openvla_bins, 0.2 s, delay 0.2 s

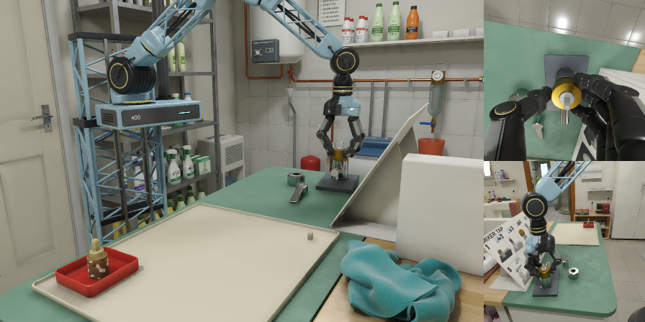R 321 -37 1181, 2 97 23, 90 8 -43, 45, tips 0 -31 176, 30 24 177, 0 37 178, -30 22 176. Camera 1216, -2 -97 -23

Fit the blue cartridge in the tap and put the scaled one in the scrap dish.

128 128 128 128 199 145 50 128 129 128 128 128 128 128 128 128 128 128 128
